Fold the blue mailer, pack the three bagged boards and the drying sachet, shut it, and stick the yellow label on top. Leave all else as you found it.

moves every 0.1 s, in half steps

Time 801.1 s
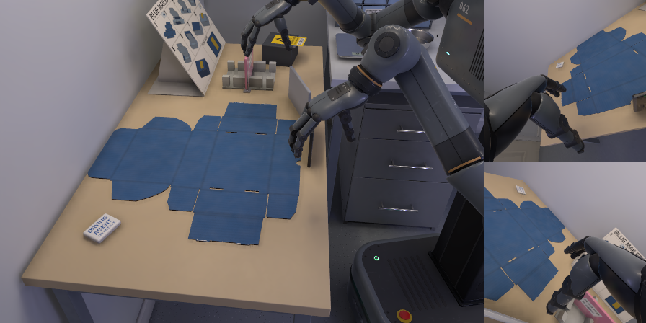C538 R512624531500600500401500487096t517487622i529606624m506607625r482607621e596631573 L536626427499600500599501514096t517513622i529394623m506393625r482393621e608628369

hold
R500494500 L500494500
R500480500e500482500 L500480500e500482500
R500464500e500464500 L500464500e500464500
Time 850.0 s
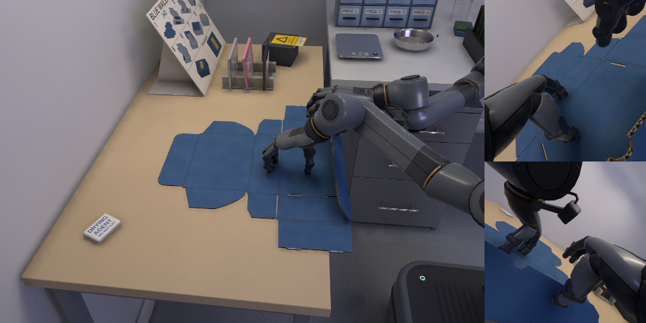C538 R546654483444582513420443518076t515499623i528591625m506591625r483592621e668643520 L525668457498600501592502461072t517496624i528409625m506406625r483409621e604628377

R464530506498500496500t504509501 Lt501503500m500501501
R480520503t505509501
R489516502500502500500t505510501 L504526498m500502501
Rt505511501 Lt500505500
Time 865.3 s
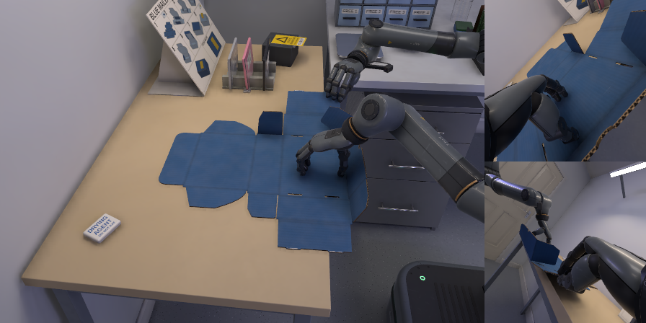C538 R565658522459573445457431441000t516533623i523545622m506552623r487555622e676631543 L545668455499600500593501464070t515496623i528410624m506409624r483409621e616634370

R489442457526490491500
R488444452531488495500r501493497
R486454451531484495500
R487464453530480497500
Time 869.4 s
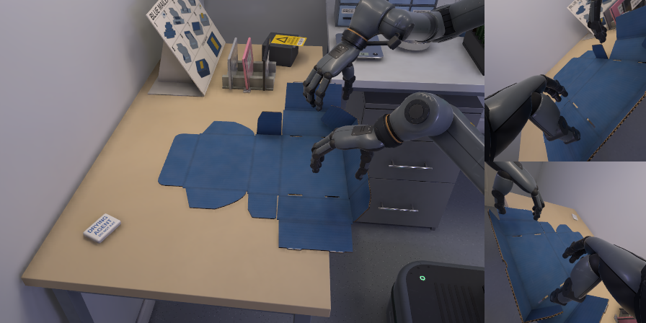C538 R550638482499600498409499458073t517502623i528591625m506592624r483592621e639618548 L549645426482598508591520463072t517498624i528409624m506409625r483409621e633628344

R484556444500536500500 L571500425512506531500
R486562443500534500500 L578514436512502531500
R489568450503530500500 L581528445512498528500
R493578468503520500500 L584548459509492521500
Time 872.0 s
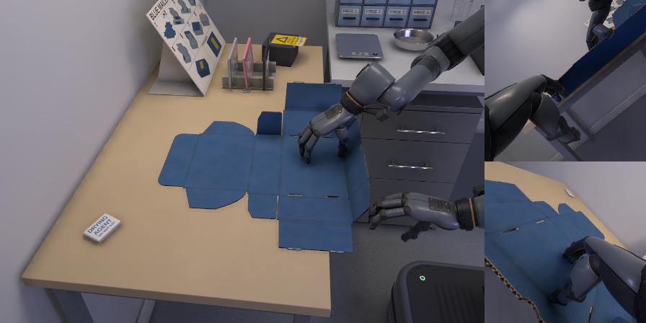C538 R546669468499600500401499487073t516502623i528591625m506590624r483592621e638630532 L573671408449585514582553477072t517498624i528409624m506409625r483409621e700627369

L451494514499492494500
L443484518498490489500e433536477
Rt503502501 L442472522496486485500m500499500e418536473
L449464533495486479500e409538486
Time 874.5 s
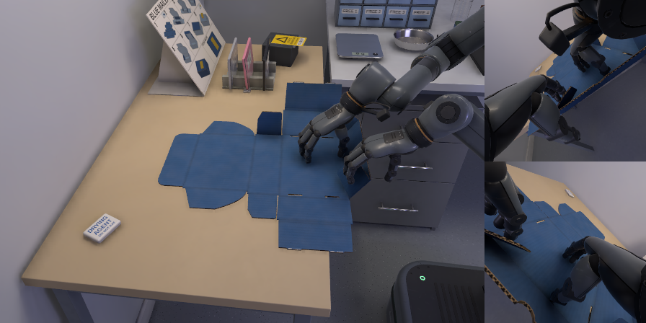C538 R547669468499600500401499486072t517502624i528591625m506591625r483592621e638630532 L568659437487599501599513489073t517498624i528409625m506408625r483409621e660645377

hold
hold
hold
L481500499i500500501
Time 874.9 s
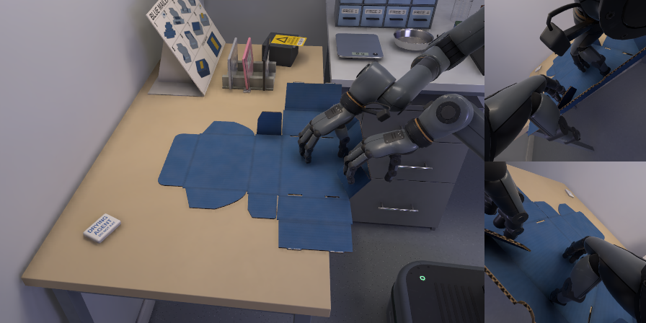C538 R547669468499600500401499486073t518502623i528591625m506591625r483592621e638630532 L568659437487599501599513489073t517498624i528409624m506408625r483409621e660645377

Rt503502501 L464498499
L447494499e448502497
L435492498e428498488
R500524500 L434492497e433496494
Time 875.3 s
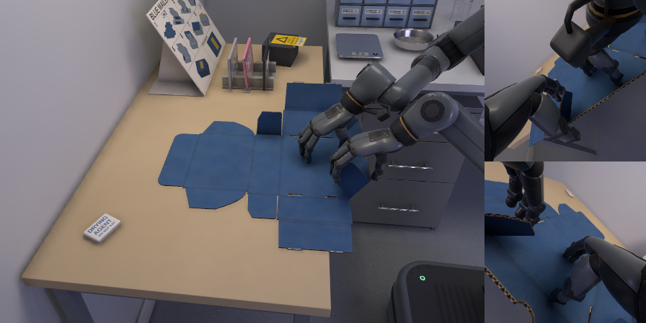C538 R547669468499600500401499486073t518502624i528591625m506592625r483592621e638630532 L558657437487599501599513489073t517498624i528409625m506408625r483409621e649645376

Rt502501500 L438492497
L460488498
Rm500507500 L478482496
R502524501500500500500 L485458490t500497501
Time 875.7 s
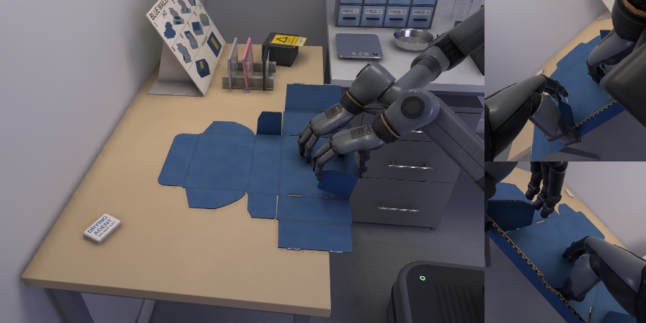C538 R546669468499600499401499486072t518503624i528591625m506593625r483592621e638630532 L550654437487599501599513489076t517501623i528409625m506408625r483409621e641644378

R502524501500500503500 L479438485501500496500t500495501
R505524503502498511500 L454446479499500487500t500493501
R505524506503498520500t501500500m500503500 L426470476497500480500t500496500
R504526505502500521500m500502501 L405488471497500476500t500500499
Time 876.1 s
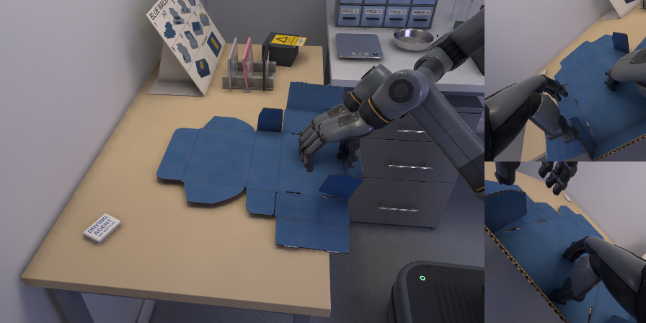C538 R547669468490600501402490485074t519503624i528591625m506596624r483592621e641631533 L541644432495600500599505489071t517496624i528409625m506408625r483409621e629642382

R503526507501500516500t500499500m500501501 L395498469497500473500t500501500
R501526506501498508500m500500501 L392504469498500472500
Rt499500500 L393508470497498473500t500501500
Rm500499500 L399522472497498473500
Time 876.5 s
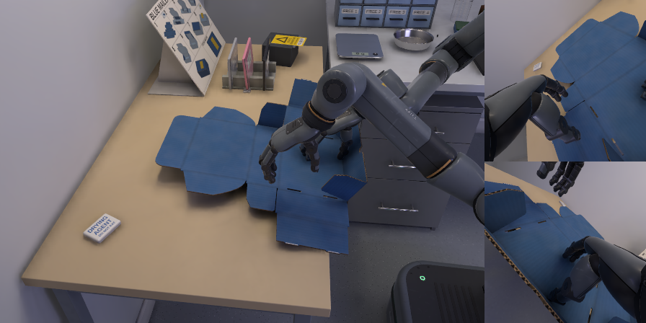C538 R547669468482598501403482484074t519502624i528591625m506595625r483592621e645632533 L522644426514599499598486489072t517498624i528409625m506408625r483409621e607631387

Rt498500500m500499501 L405542474496500475500
Rt497500500m500498501 L419560479498500479500
L437570485497500483500
Rm500497501 L465570490499500492500
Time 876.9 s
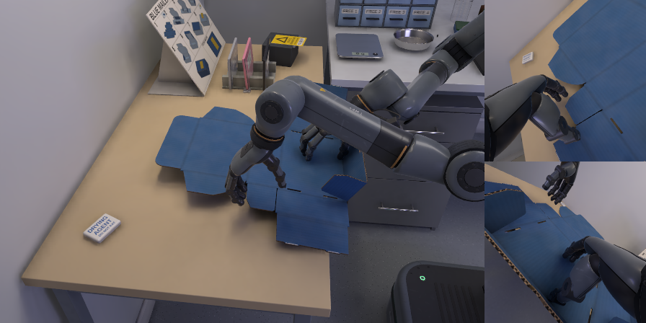C538 R547669468482598501403482485075t519502623i528591625m506594625r483592621e645632533 L503655421534594497593466489073t517498624i528409625m506408625r483409621e593617392

R500528507501500498500t496501500 L492562494500498497500
L517544497498498499500
Rm500496500 L531520498498500499500
Rt496501500 L533490502
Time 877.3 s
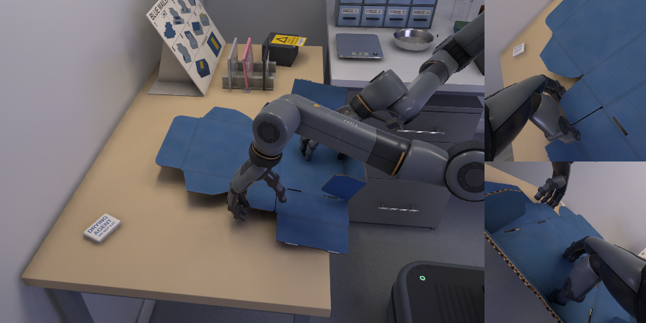C538 R547669468481598501403482485075t518501623i528591625m506594625r483592621e645632533 L505663420536593496593464490073t517498624i528409625m506408625r483409621e595620391

Rt496502500 L528466505500500503500
Rm500496501 L523454524501500513500
Rt497505501 L520454541501502523500e529528491
R499526512 L518468560502502528500i500504500e531528491
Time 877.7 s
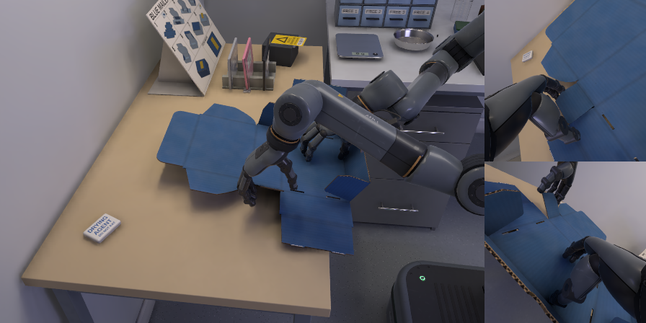C538 R547669467481598501403482485076t516499623i528591625m506592624r483592621e645632533 L511654423526596497596474490074t517498624i528406625m506408625r483409621e601626389

R499526512t497506501m500496502 L514490569502502531500i500505500e530526485
L511516574503502527500e529522494
Rt499505501i500498501m500498501 L507534569504500522500e526520504
Rt500508501i500496501m500497500 L503540554503500517500e517512500
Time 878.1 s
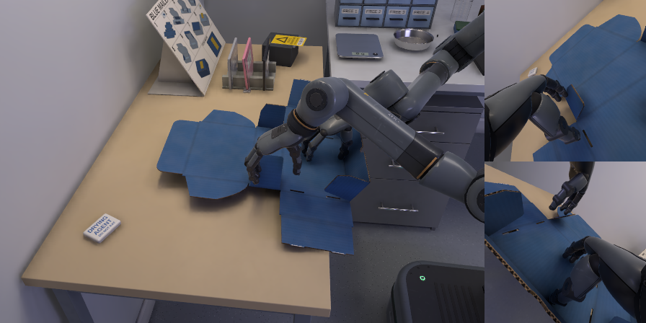C538 R547669467481598501403482485075t516500624i528591625m506592625r483592621e645632533 L514655438505600499599495490072t517498623i527411624m506408625r483409621e607631388

R497528510t501512500i500494500m500496499 L501538533500500510500e507504487
Rt501516501i500493500m500494500 L497524515e499500487
Rt500516500 L495510504502502501500i500499501
Rt500513500i500498500m500495500 L494504501
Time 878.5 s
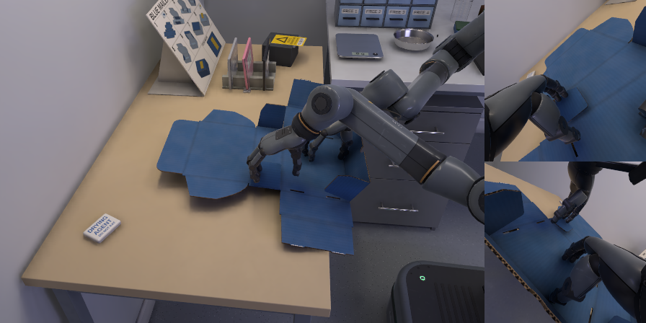C538 R547669468482598501403482484071t517501624i527585625m506592624r483592621e645632533 L515659443500600500599500489072t517498623i527411625m506408625r483409621e608632386

R496526509t500509500i500501500m500496500 Li500498500
Rt500507500i500503500m500497500
Rt500506501i500503500m500499501
Rt500505501i500504500 L494506501
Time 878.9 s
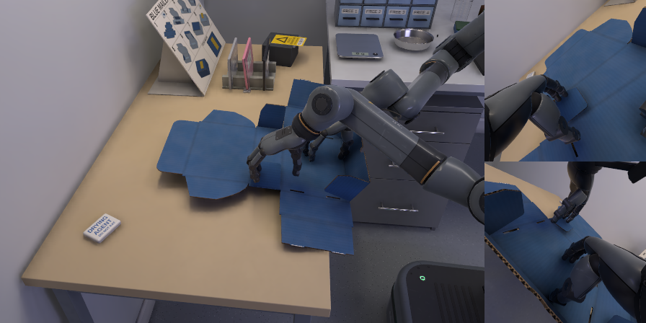C538 R547669468482598501403482484070t517502624i527586625m506591624r483592621e645632533 L515659443500600500599500489073t517498623i528409625m506408625r483409621e608632386

Rt499504501 Li500499500
Rt499503500i500503500m500500501 L493506500
Li500499500
Rt499503500 L494504501
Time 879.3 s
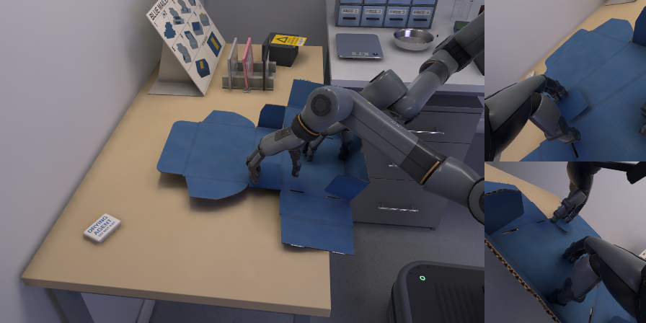C538 R547669468482598501403482484073t517501623i527590625m506590624r483592621e644632533 L514660442500600500599500489073t517498623i528409625m506408625r483409621e608632386

hold
R496526509500500497500 L495494497t500494500i500505500m500505500r500505500
R496526509500500493500t499503500 L494478488t500488500i499510500m500511500r501511500
R494528508500500486500 L494454474t500488500i499511500m500512500r501512500
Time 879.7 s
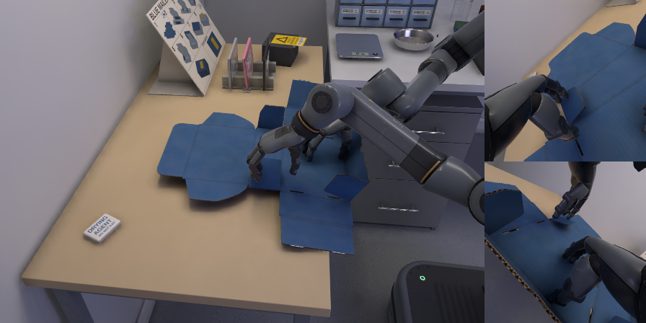C538 R547669468485599501402486484073t518500623i527590625m506590624r483592621e644632533 L514656440500600500599500489058t517490624i527416625m506416625r484416621e607631385

R493528510500502480500 L495432459t500489500i499511500m500512500r501512500
R494528508498502479500i500501500 L499426453500502500500t500499500i500501500m500501500r500505500
R497528508500500483500t499503501 L508434451500506500500t500488499i500507499m500503499r500504500
R499528509501500488500 L515456454502514504500t500499500i500505500m500504500r500503500
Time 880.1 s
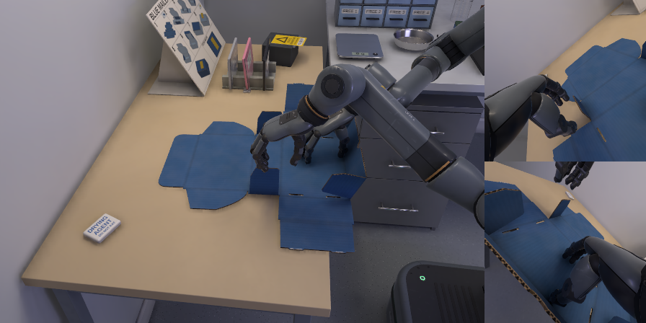C538 R546669468498600500401498485073t518500623i528591625m506589624r483592621e639630532 L516640430499600501599501486041t517480623i526424624m506422624r485425621e607630380

L519480457504524508500t500497500
Rm500502501 L522498459506530509500t500493499i500504500m500503500
Rt499504501i500499500 L524504460506532509500t501480496i499510498m500505499
Rt499506501m500501501 L522506462505534511500t500501500i500499500m500501500
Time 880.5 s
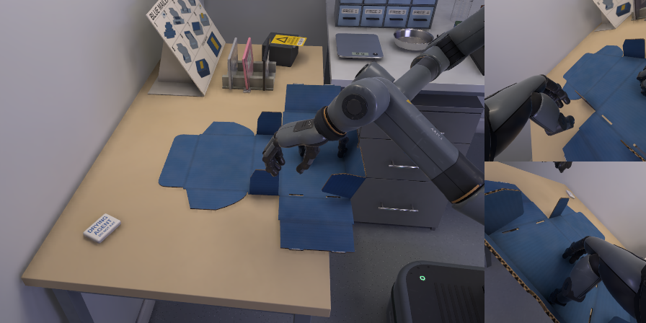C538 R546669468499600499401498485073t517500624i528590625m506589624r483592621e638630532 L521639421491599506593510464022t517469622i525432624m506428624r485427621e615633369

Ri500498500 L522506462506534512500
Rt500509500i500497500m500500501 L522506462507534510500
Rt500510500i500497500 L522506462507534510500m500499500
L524506460507532510500
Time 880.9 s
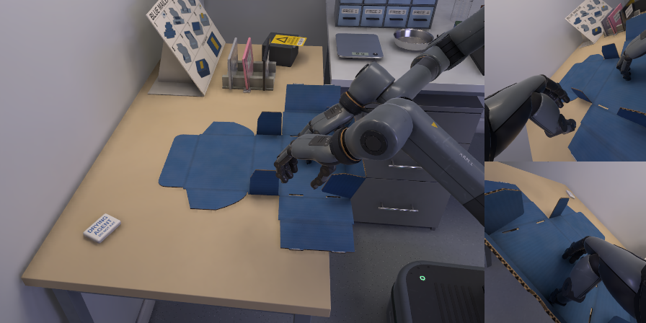C538 R546669468499600499401498485072t518501623i527589625m506590624r483592621e638630532 L527639413484598513579521442036t517479623i526427625m506427625r485427621e625633358

Rt499508501i500499500 L524508460507532510500
Rt499506501 L529516459511530513500
Rt499505501i500501500m500500501 L539526459516526516500
Rt499504500 L548534458520522517500
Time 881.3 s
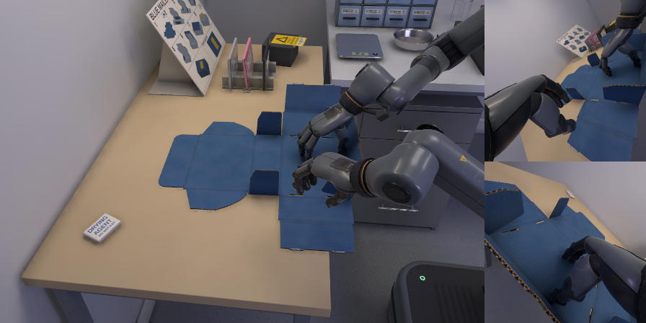C538 R546669468499600499401498485072t517501624i527588625m506590624r483592621e638630532 L535643404477594527562535430037t517480623i526426625m506427625r485427621e638633349

Ri500502500m500501501 L551540456524518517500
Rt499503500 L554544455526516516500
L554546455524516517500
Ri500501500 L547546462526512519500
